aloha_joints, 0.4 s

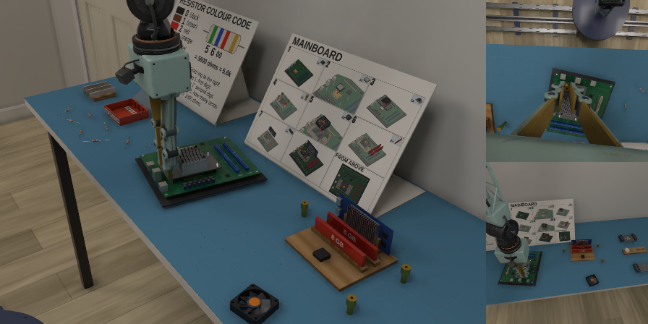R joints 31 44 132 3 3 154, 513 -285 90, 0 0 -100, 13 99 0, 13. Torso joints 232. Camera 75 -1125 632, 52 68 -51, 79 -61 0
[0.536, 0.770, 2.308, 0.046, 0.060, 2.687, 0.08, 0.232]

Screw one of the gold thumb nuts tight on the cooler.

[0.535, 0.770, 2.308, 0.042, 0.059, 2.689, 0.16, 0.232]
